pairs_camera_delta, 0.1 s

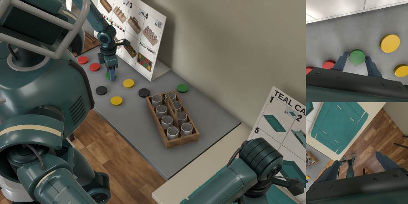R 196 247 843, -1 69 73, 8 73 -68, 110. L -182 -123 1638, -1 69 73, 32 69 -65, 54. Base. Camera 1124, 1 -69 -73

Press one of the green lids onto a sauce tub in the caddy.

L: position x=+0 y=+0 z=+0 grip=-11 | base forward=+0 left=+0 turn_left=+0.0
